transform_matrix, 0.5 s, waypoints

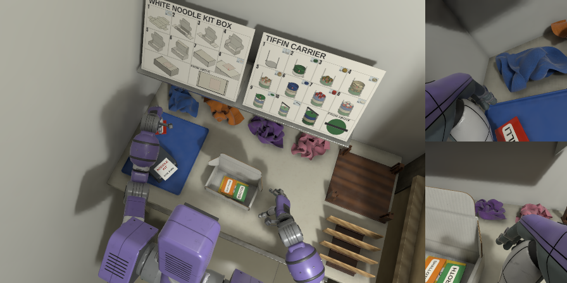R 457 -158 960, 2 50 -86, 100 -3 0, 96, tips 15 -10 124, 21 103 125, 4 104 125, -12 104 122. L 625 442 872, 0 1 -100, -87 -49 0, 91, tips 15 6 124, 21 -100 126, 4 -100 125, -13 -100 122. Base. Camera 87 -100 2332, 35 17 -92, 43 -90 -1
right matrix: 0.027 0.999 0.017 0.457 0.864 -0.032 0.502 -0.158 0.502 0.002 -0.865 0.960; gripper: 0.096; thumb: 0.015 -0.010 0.124; index: 0.021 0.103 0.125; middle: 0.004 0.104 0.125; ring: -0.012 0.104 0.122
left matrix: 0.487 -0.873 -0.001 0.625 -0.873 -0.487 0.005 0.442 -0.005 -0.002 -1.000 0.872; gripper: 0.091; thumb: 0.015 0.006 0.124; index: 0.021 -0.100 0.126; middle: 0.004 -0.100 0.125; ring: -0.013 -0.100 0.122
base: 0.000 0.000 0.000

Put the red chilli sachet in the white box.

right matrix: 0.027 0.999 0.018 0.457 0.864 -0.032 0.502 -0.157 0.502 0.002 -0.865 0.960; thumb: 0.015 -0.009 0.123
left matrix: 0.487 -0.873 0.006 0.625 -0.873 -0.487 0.008 0.441 -0.005 -0.009 -1.000 0.821
